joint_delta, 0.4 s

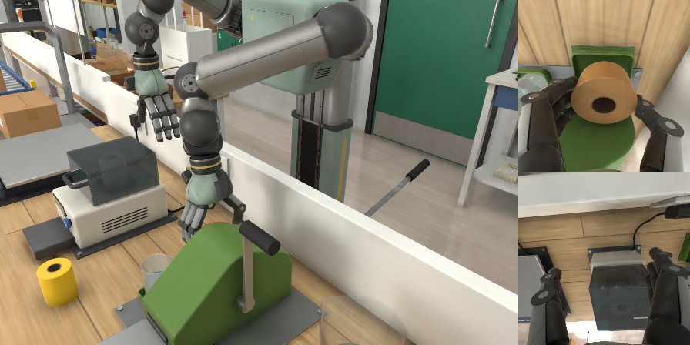R joints 121 1 -115 82 -71 33 79, 548 25 206, 0 0 -100, 0 100 0, 126, tips 0 -75 145, 23 74 147, 0 74 147, -23 74 147. L joints 107 40 -123 82 -76 7 127, 597 370 75, 1 19 -98, -100 5 0, 83, tips 0 51 145, 23 -45 147, 0 -50 146, -23 -44 146. Torso joints 745. Camera 962 949 576, -56 -69 -46, -77 63 0

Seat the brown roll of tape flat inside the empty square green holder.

R500500500501500500500500 L482496499489513492497485t500470496i500517498m500519499r500517498
